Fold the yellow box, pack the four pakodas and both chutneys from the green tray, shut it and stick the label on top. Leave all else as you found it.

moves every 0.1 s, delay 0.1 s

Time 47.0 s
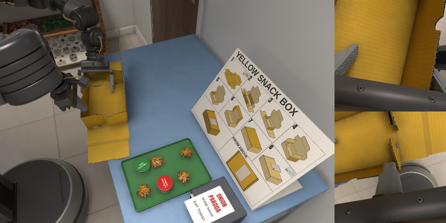C550 R427657381524596518518513403000e439564327 L425678424501580441405483476110e370604491

R499505448511501495500
R499504466507501496500
R500502487
R500501500500500500500
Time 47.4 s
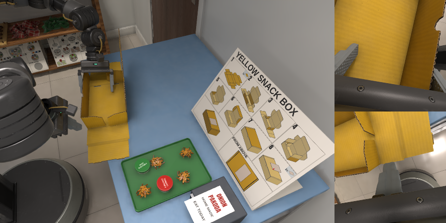C550 R426659364530591529518525405000e442567304 L425678424501581441405483475110e370604491

hold
hold
R499517488505500502540 L498506500
R497533476511500504540
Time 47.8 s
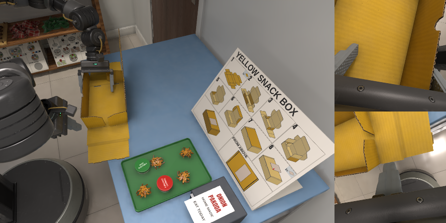C550 R426659364530591530518525405000e442568303 L425678424501581441405483475110e370604491

R496544466514500505540 L498507500
R497543465515499504540
R496543469515500503540 L498507500
R497541474515502500532
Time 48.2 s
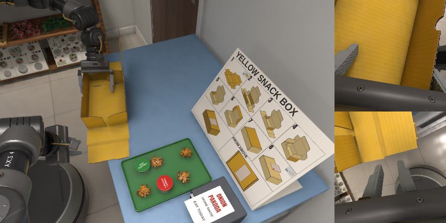C550 R424677351523585548516545412041e431599261 L425678424501581441405483475109e370604491

R500539485515505495500e446547442 L498507500
R503537495515507491500e456546466
R506536501514509488500e465549484
R510533501514510488500
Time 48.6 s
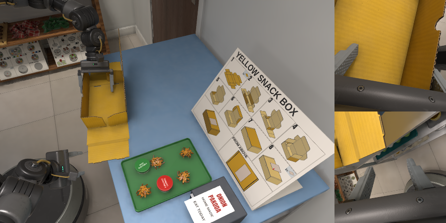C550 R424690347532574559514558420058e417613246 L425678424501581441405483475110e370604491

R521520502513511488500
R529504505512510489500
R524482505508507493500
R513465504
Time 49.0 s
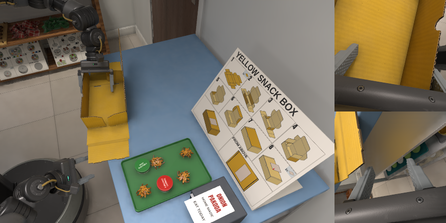C550 R432696348549558565513569429058e408628246 L425678424501581441405483475110e370604491

R505454502
R505452504500500500500
R509455513500499501500
R515459522499498502500e526470511 L497507501
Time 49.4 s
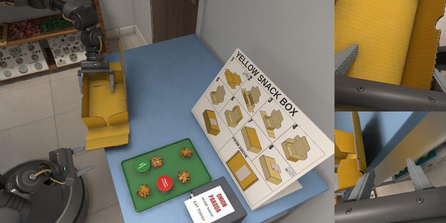C550 R434678349551557565513570429058e409621243 L425678424502581441405484475110e370604491

R520466529498497502500e535469523
R524472530495498502500e540468532
R527476533493498501500e544464543
R528479534491499501500e546461552
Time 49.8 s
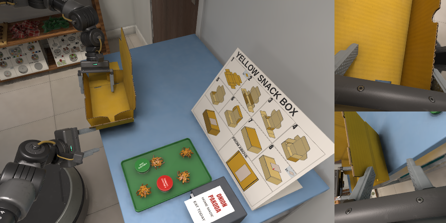C550 R440666360548560564514567427058e420610249 L425678424503581441405484474110e370604491

R527484535489499501500e545459560
R524489534488500500500e538462566
R516496534489500499500e531471565
R507503532491500499500e522480560
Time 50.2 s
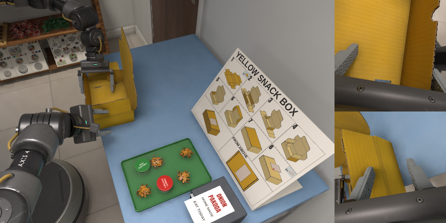C550 R450659373547568557515557419058e436596271 L425678424502581441405484475110e370604491

R502505520 L497507500
R501503509 L496507501
hold
hold
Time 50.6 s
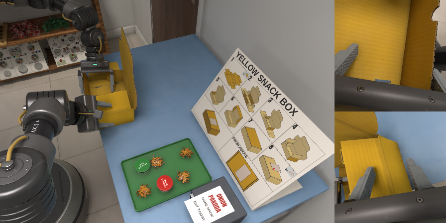C550 R450660379547570553516552416058e441591286 L425678424502581441405484475110e370604491

hold
hold
R509504513498496500500 L496507500499500505490
R515507525497492499500
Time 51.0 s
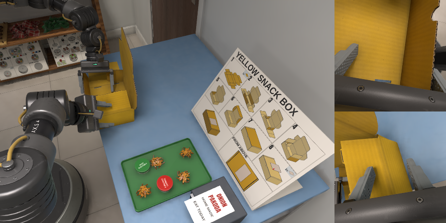C550 R450660379547570553516552416058e441591286 L425678424502581441405484475110e370604491

R515511531494491499500
R509513530491493498500 L497507501498501506500
R503516522486496497500 L498506500
R500519515483499495500
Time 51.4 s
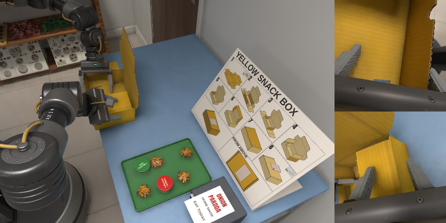C550 R454664390543574551527544414058e443592295 L425678424502581441405483474100e370604491

R500520507481500494500
R500521504480500495500e499489561
R501520502478500495500
R501519501479501495497
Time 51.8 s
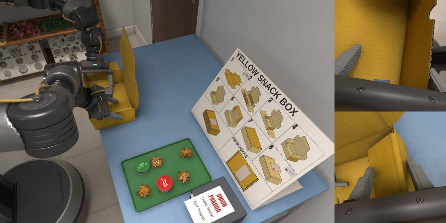C550 R454670393549581533530520407059e444588316 L425678424502581441405483474100e370604491

R502519500485501495503
R502520499491500497490
R502517499496500499500
R502508499498500500495 L498507499500501504500
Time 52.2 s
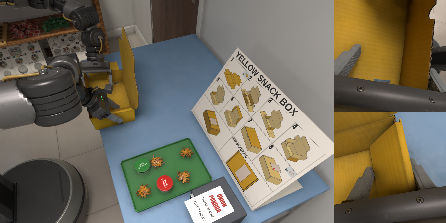C550 R454677393554582518530501405061e441589334 L425678424501581441405483475100e370604491

L499508499504500501500
R500504502500499500503 L501509498510499498500
L503509498513498496500
L504506499513498495500
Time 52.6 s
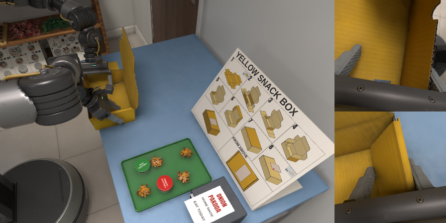C550 R454677392554583516530500405058e441589334 L425679424505586448405489472099e370604491

L503488500509499497500
L502467502505500499500
L500451505
R501502501 L497451510500499500500
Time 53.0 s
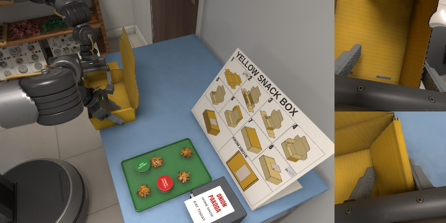C550 R454678392553583516530500405058e440589334 L426672424510591459405497470100e372598490

L498461521498494499500
L501472534496489497500
L504484545494485496500
L505488551493483495500
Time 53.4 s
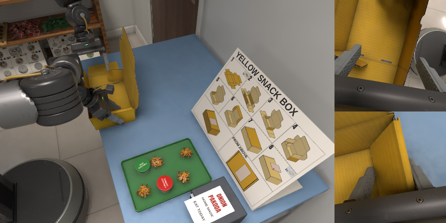C550 R454678393553583516530500405058e440589334 L426658434517589457408499461100e366589497

L504492554493482495500
L503492551493483495500
L502496534496489497500
R501502499
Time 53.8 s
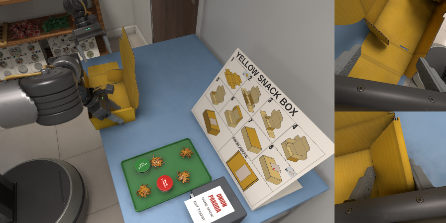C550 R454678393553583517530500405058e441589334 L426654454533583455419500441100e350591510

L502500501500499500500
Le501496500
hold
hold
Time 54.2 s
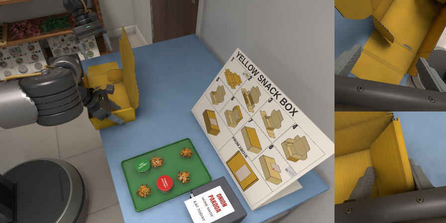C550 R454678392553583517530500405058e441589334 L427654456534583456421500439100e347591511

hold
hold
L500500499
L499500499
hold
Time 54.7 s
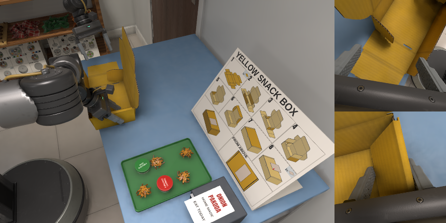C550 R454678393553583516530500405058e441589334 L427654455534583456421500439100e347591511

L500500500
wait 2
L504502500499498499460
L509505501499497499460
L511507501498496499460
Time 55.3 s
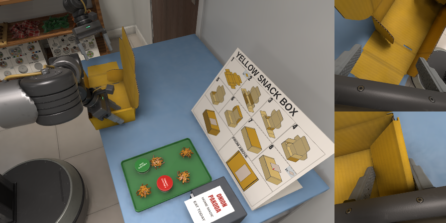C550 R454678393553583516530500405058e441589334 L427654455535582456422500438100e347591511

L512507501498496498460
L510507501498496498460
L510507501498496498460
L510506500498495498460
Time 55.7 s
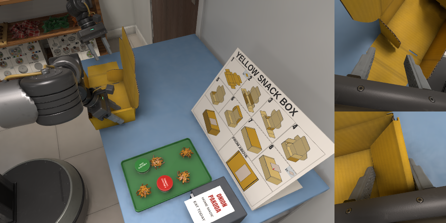C550 R454678392553583516530500405058e441589334 L432657456539580455425500434046e348594511

L510507500498495498461
L510507501499496498500
L509507501499496499500
L509511500499496499500
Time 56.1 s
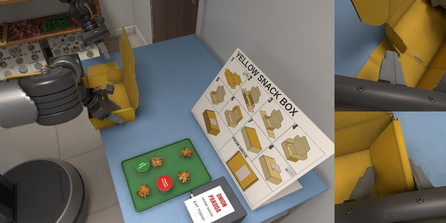C550 R454678392553583516530500405058e441589334 L435660456544578456429500430000e348597510

L510516499498497499500
L510520498499498499500
L509521497499498499500
L507521496500498499500
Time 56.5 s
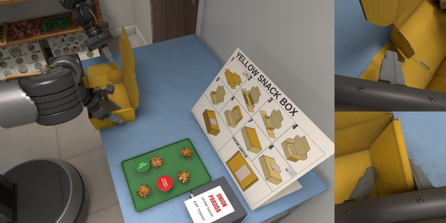C550 R454678392553583516530500405058e441589334 L439666456546577457432500427000e350601509

L504519494500496500500
L499512489500491501500
L493506483500485503500
L493502480499481503500
